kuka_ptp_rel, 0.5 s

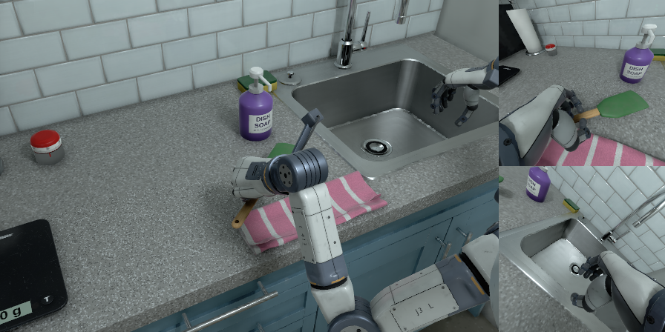R joints 101 42 -74 122 -109 91 -112, 427 -71 87, 8 2 -100, 98 18 8, 40, tips 15 19 124, 21 74 126, 4 74 125, -12 75 122, -28 77 109. L joints 19 52 29 112 53 -98 48, 441 394 50, 32 -38 -87, -78 -63 -1, 4, tips 18 -33 107, 20 -58 109, 6 -45 63, -10 -43 55, -22 -42 51. Torso joints 460. Camera -153 733 659, 69 -36 -63, -46 -89 1

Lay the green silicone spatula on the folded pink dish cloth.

R: PTP_REL {A1 0.07, A2 -0.04, A3 0.04, A4 -0.03, A5 0.07, A6 0.06, A7 -0.01}
R: GRIP(40.5)
L: PTP_REL {A1 -3.26, A2 0.26, A3 5.11, A4 -0.55, A5 14.61, A6 -1.37, A7 -13.67}
L: GRIP(0.0)
L: SET_thumb({thumb_x 0.9, thumb_y -2.9, thumb_z -1.9})
L: SET_index({index_x 1.3, index_y 2.1, index_z -2.0})
